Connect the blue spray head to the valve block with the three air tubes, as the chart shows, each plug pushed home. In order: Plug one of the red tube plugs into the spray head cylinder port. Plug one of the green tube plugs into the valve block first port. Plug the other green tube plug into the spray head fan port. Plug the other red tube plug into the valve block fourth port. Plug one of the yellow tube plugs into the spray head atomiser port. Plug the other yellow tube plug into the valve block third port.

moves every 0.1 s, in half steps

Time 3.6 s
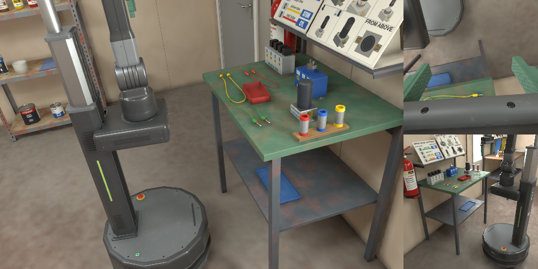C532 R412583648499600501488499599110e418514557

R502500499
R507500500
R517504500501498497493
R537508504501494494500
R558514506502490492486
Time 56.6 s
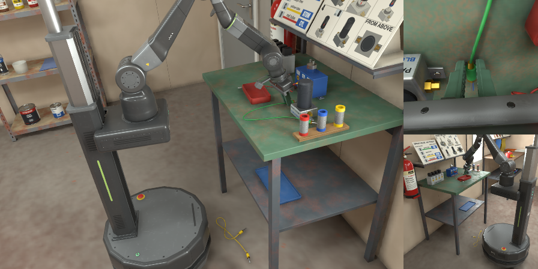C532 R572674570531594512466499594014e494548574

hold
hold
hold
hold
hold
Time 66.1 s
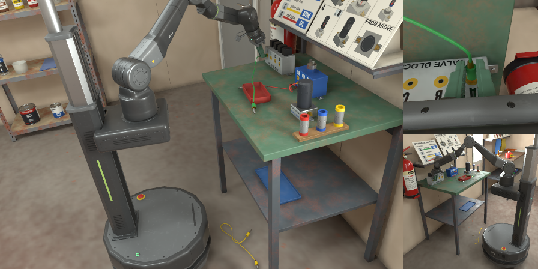C532 R562663685530595509473499596014e478564633

hold
hold
hold
hold
hold
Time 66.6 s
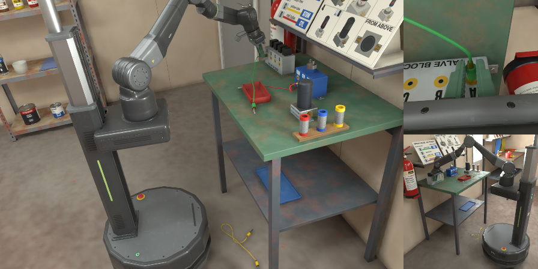C532 R562663685530595509473499596014e478564633

hold
hold
hold
hold
hold
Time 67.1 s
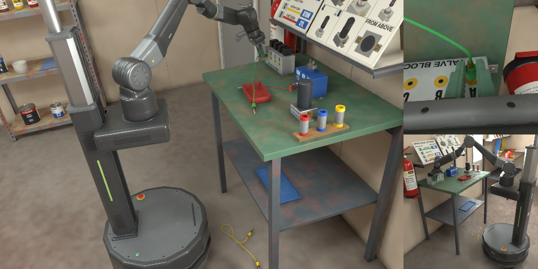C532 R562663685530595509473499596014e478564633

hold
hold
hold
hold
hold
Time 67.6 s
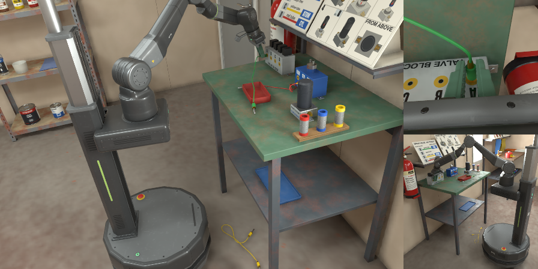C532 R562663685531595509473499596014e478563633

hold
hold
hold
hold
hold
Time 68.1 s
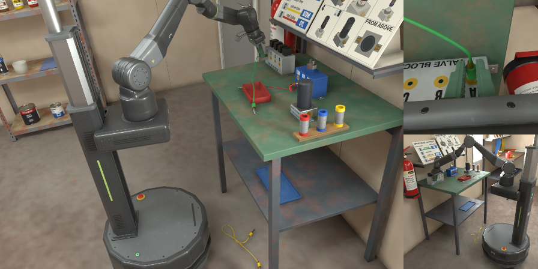C532 R562663685531595509473499596014e478563633

hold
hold
hold
hold
hold
